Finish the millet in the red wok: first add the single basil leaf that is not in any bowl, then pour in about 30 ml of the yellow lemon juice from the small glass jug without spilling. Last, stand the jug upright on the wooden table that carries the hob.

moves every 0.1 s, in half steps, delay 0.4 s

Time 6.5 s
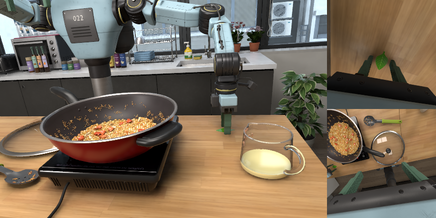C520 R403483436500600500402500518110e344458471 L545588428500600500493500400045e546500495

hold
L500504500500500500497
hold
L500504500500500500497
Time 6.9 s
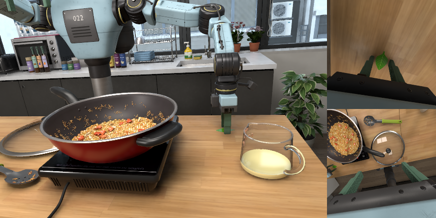C520 R403483437500600500402500518110e344458471 L545588428500600500493500400039e546500495

hold
L500504500500500500497
hold
L500504500500500500497
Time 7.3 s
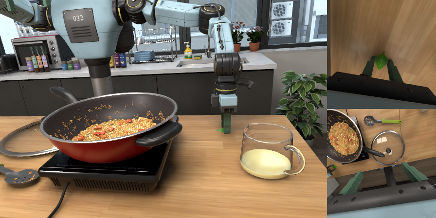C520 R403483437500600500402500518110e344458471 L545588428500600500493500400033e546500495

hold
L500504500500500500497
hold
L500504500500500500497
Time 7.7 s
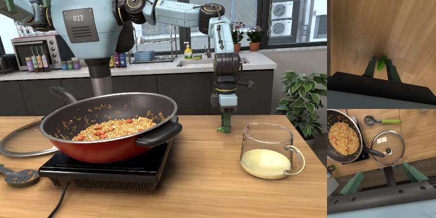C520 R403483437500600500402500518110e344458471 L545588428500600500493500400027e546500495

hold
L500504500500500500497
hold
L500504500500500500497
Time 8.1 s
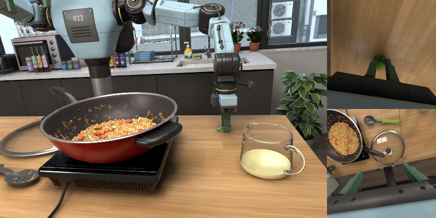C520 R403483437500600500402500518110e344458471 L545588428500600500493500400020e546500495

hold
L500504500500500500497
hold
L502504499500500500497
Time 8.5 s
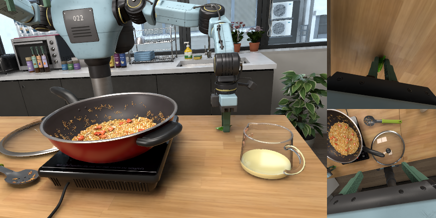C520 R403483437500600500402500518110e344458471 L545588429500600500493500400014e546500495

hold
L500504500500500500497
hold
hold
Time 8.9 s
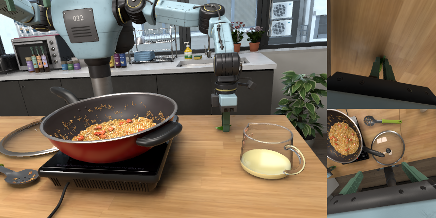C520 R403483437500600500402500518110e344458471 L545588429500600500493500400006e546500496

hold
L501502497
L502500499500500500508
L502492499
L502482499
L499466498
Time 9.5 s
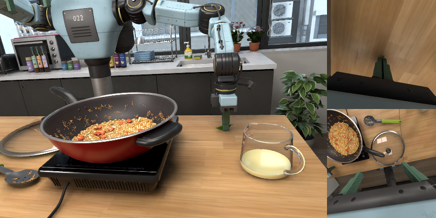C520 R403483437500600500402500518110e344458471 L545588429500600500493500400002e546500496

L497456499
L495442497
L494430494
L489422491500506500500
L482416491500512500500
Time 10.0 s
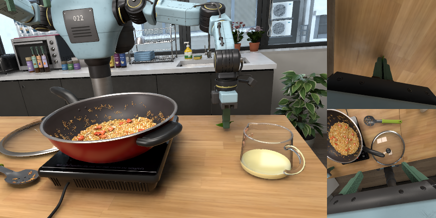C520 R403483436500600500402500518110e344458471 L545584428500600500493500400002e547498496

L475416487499516498500
L467418484499518498500
L462424481499518496500
L457430479499518496500
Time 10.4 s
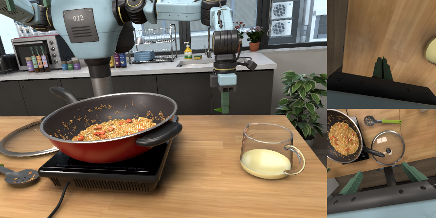C520 R403483436500600500402500518110e344458471 L544570427500600499491499400002e549492499

L452440476499520498500
L447448474499520498500e486508465
L440454472499520498500e482508460
L437460469499520496500e476516453
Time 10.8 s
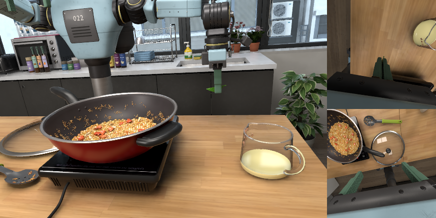C520 R403483436500600500402500518110e344458471 L537552424502600498478499402002e549490498

L435470469499520496500
L430476469499520498500
L428484467497520499500
L425490466497520497500
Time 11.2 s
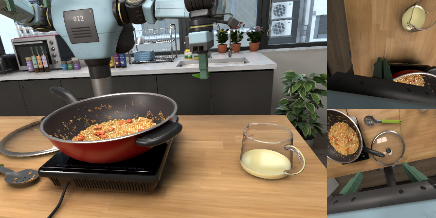C520 R403483436500600500402500518110e344459471 L525539419504600497464498407002e546492491

L426498468499520496500
L426504468499520498500
L426512468497520499500
L428518467497518497500
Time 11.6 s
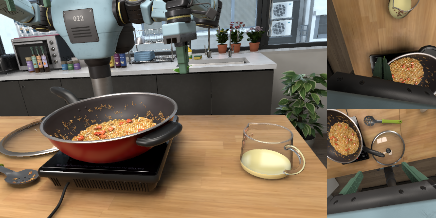C520 R403483436500600500402500518110e344458471 L510534412505600495450498413002e539496480

L433524470497518497500
L435530471499520496500
L443536475499520498500
L448542477497520499500
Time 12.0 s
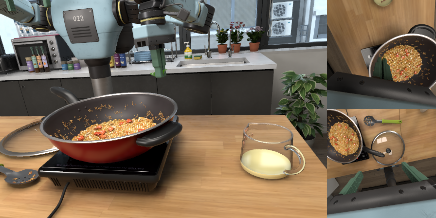C520 R403483436500600500402500518110e344458471 L494535405506600493438499422002e529499469

L458548482497518499500
L465548484497516499500
L475546489497514499500
L483542493499510498500
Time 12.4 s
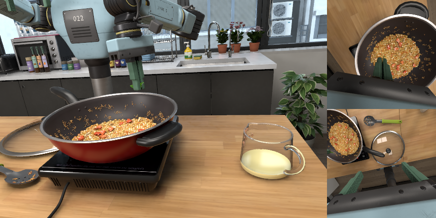C520 R403483436500600500402500518110e344458471 L480541398508599491427500432002e519503462

L492534494499506498500
L494528496
L497522499
L500514500
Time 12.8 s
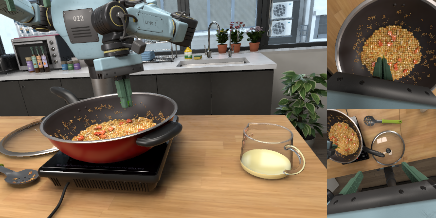C520 R403483436500600500402500518110e344458471 L472551395508599489419500441002e514507459

L500506500
L500502500
Le502494499
hold
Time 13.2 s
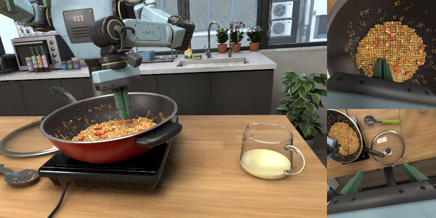C520 R403483436500600500402500518110e344458471 L470558394508599488417500444002e512510459

hold
hold
L500500500500500500538
hold
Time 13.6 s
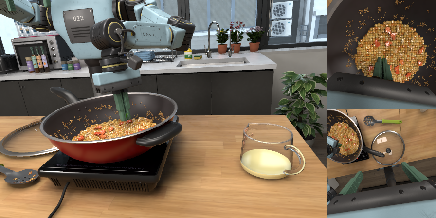C520 R403483436500600500402500518110e344458471 L470559394508599488417500444002e512510459

hold
hold
hold
hold
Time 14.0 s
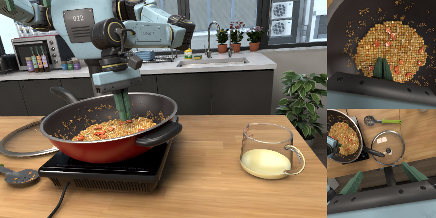C520 R403483436500600500402500518110e344458471 L470559394508599488417500444009e512509459

hold
hold
hold
hold
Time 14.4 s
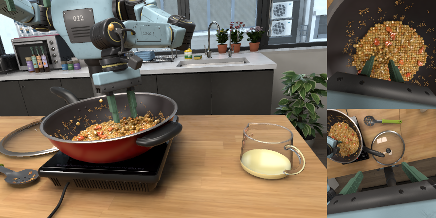C520 R403483436500600500402500518110e344458471 L471559394508599488417500444040e512509459

hold
hold
hold
hold
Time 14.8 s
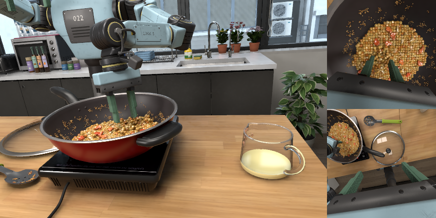C520 R403483436500600500402500518110e344458471 L471559394508599488417500444040e512509459

hold
hold
hold
hold
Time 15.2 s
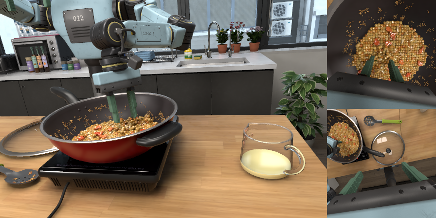C520 R403483436500600500402500518110e344458471 L470559394508599488417500444040e512509459

hold
hold
hold
hold
